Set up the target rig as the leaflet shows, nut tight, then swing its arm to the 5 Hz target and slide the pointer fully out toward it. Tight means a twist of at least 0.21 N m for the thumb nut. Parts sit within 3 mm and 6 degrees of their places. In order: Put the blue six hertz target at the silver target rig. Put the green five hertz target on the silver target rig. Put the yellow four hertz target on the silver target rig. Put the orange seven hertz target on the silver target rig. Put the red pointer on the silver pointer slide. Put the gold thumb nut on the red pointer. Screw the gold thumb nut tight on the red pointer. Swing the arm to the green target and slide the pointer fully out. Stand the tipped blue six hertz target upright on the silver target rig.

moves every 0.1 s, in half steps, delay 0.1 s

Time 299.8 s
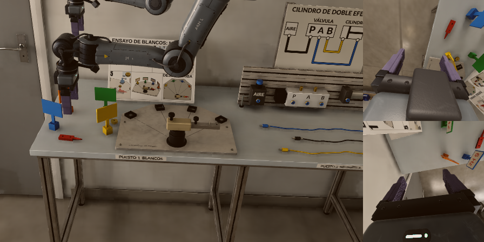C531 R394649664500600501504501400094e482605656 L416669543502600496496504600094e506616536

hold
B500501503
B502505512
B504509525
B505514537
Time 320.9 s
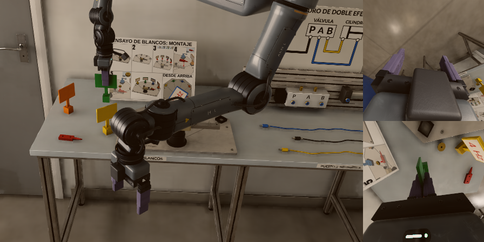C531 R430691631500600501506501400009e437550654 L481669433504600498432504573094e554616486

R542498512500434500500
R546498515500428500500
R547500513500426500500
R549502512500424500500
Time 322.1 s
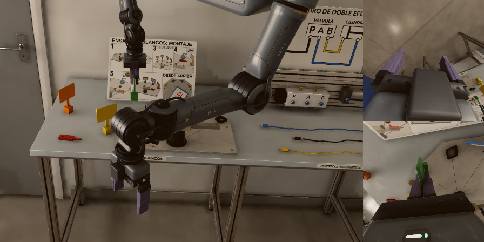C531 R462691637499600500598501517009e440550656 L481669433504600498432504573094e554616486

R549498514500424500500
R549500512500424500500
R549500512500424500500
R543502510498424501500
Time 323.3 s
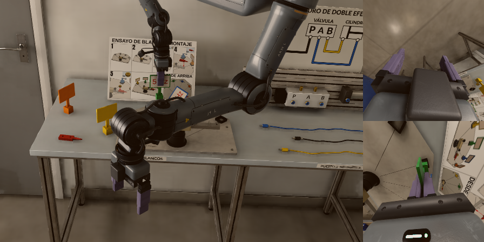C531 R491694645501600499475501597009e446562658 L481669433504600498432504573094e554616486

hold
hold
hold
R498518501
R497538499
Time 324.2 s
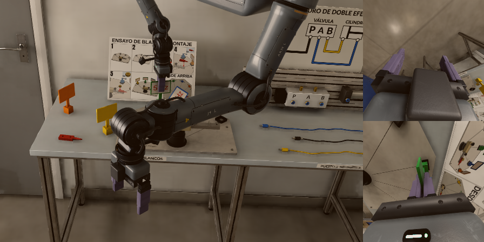C531 R491702645501600499469501595009e448569656 L481669433504600498432504573094e554616486

R500510500
R500506500
hold
R500502500
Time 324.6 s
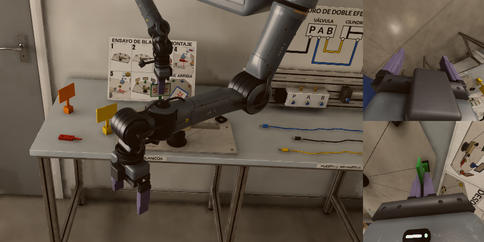C531 R491705646501600499469501595009e449571656 L481669433504600498432504573094e554616486

hold
hold
R500502500500500500523
hold
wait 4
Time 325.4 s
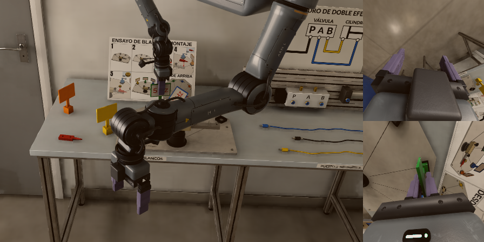C531 R491705646501600499469501595024e449571656 L481669433504600498432504573094e554616486

hold
hold
R502486499
R502460499
R497436497
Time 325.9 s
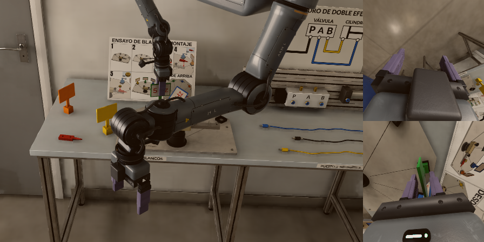C531 R491705645501600499469501595032e449570656 L481669433504600498432504573094e554616486

R489424489500498500500
R472436470500492500500
R449468446500488500500
R429492424498484501500
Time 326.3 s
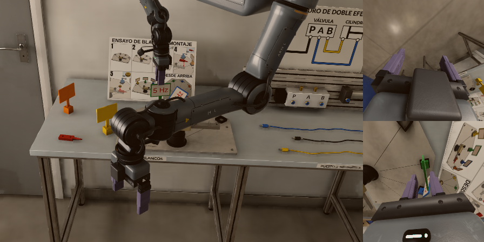C531 R489689643501600500467500594032e444558658 L481669433504600498432504573094e554616486

R420500414500482500500
R416502414499482498500
R415502412499482498500
R418500413500480500500
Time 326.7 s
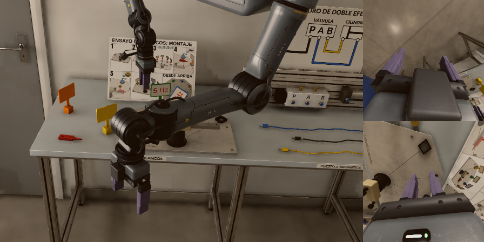C531 R471689625501600499455501589032e440554655 L481669433504600498432504573094e554616486

R418502409500480500500
R419504411502482499500
R419506413502482499500
R429508426500484500500e481536460
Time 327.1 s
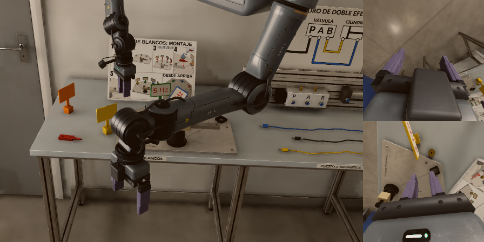C531 R453689606501600499442501581032e436559650 L481669433504600498432504573094e554616486

R446510445500488500500
R467508468500492500500
R486504488
hold
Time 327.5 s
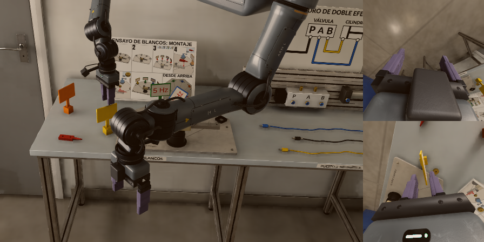C531 R440691593501600499434501575032e433565644 L481669433504600498432504573094e554616486

hold
hold
hold
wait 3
R499524503
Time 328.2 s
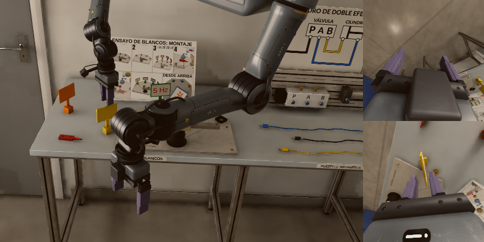C531 R440691593501600499434501575032e433565643 L481669433504600498432504573094e554616486

R499548503
R500558500
R498556501
R496546502
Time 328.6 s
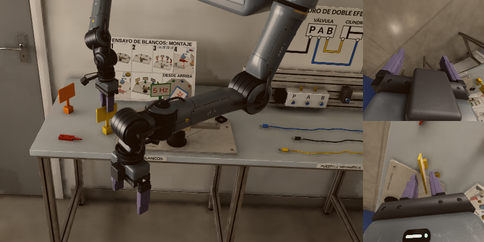C531 R439701594501600499434501575032e434571641 L481669433504600498432504573094e554616486

R498532501500500500475
R500518500
R500510500
hold
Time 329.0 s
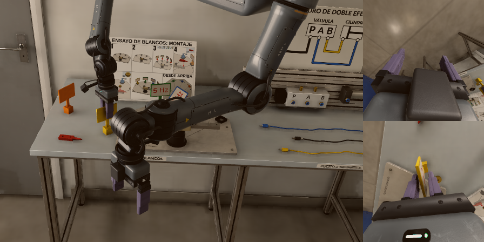C531 R439707594501600499434501575019e435576638 L481669433504600498432504573094e554616486

hold
hold
R500500500500500500495
R500500500500500500495
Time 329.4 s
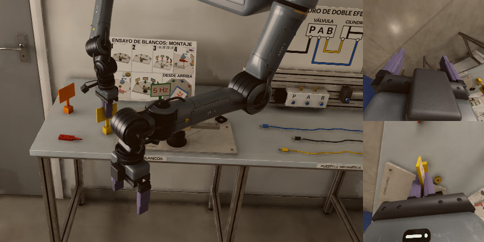C531 R439708594501600499434501575009e435576638 L481669433504600498432504573094e554616486

R500492500
R500476500
R499458498
R499442498
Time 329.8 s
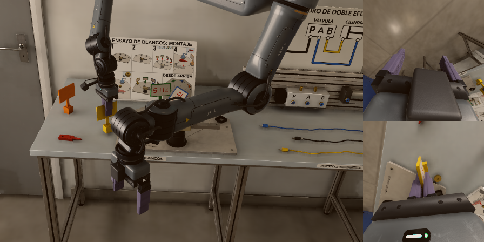C531 R439704594501600499434501575009e435575639 L481669433504600498432504573094e554616486

R499438498
R498448501
R501466502
hold
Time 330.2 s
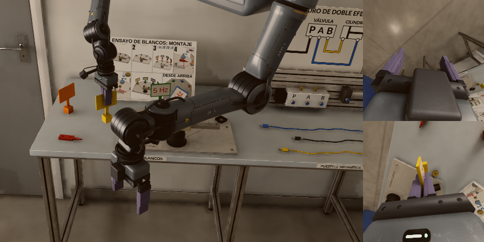C531 R439692594501600499434501575009e433566643 L481669433504600498432504573094e554616486

R500498500
hold
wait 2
R505500507500516500500
R508498514500536500500
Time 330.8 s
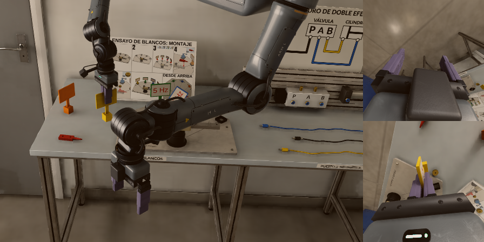C531 R439691594501600499434501575009e433565644 L481669433504600498432504573094e554616486

R512498523500554500500
R516500528500568500500
R519500529500576500500
R519498529500578500500
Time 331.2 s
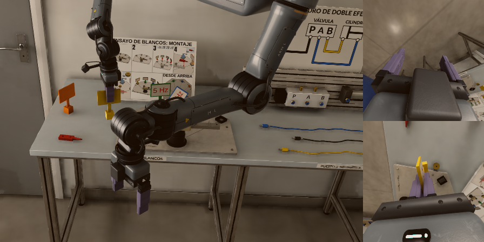C531 R442691597501600499468501595009e435563646 L481669433504600498432504573094e554616486

R520498531500578500500
R519500535500578500500
R520500533500578500500
R520498531500578500500
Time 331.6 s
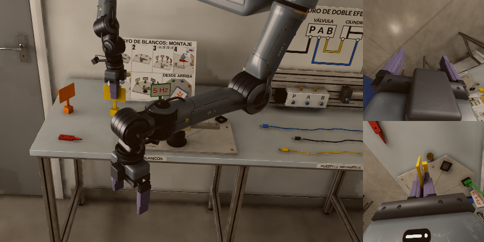C531 R447691603500600498527501596009e436560650 L481669433504600498432504573094e554616486

R520500531500578500500
R520502531500578500500
R517502530502578499500
R517502530502578499500
